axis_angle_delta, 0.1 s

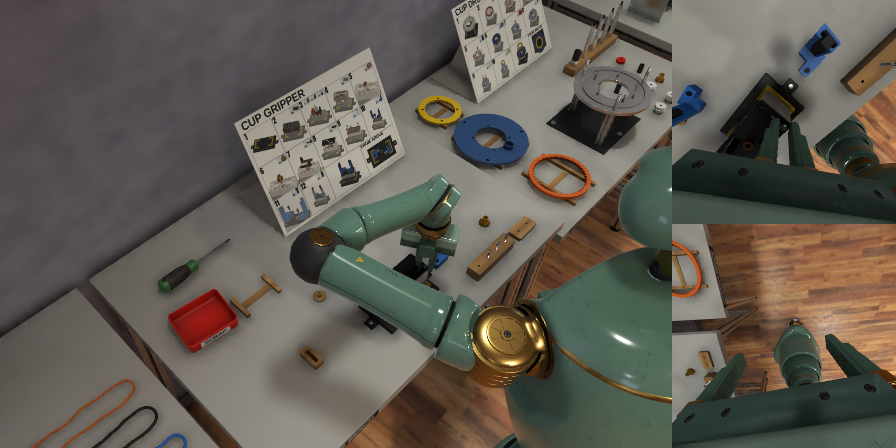R 330 -360 233, 0 0 -100, -77 -64 0, 110. L 408 208 98, 0 0 -100, -51 -86 0, 14. Base. Camera -325 598 1184, 62 -17 -76, -26 -97 0

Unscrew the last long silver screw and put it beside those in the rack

right position: 0.0 0.0 0.0
left position: 0.0 0.1 -0.1; rotation: 0.00 0.00 -1.00 26.8
base: 0.0 0.0 0.0
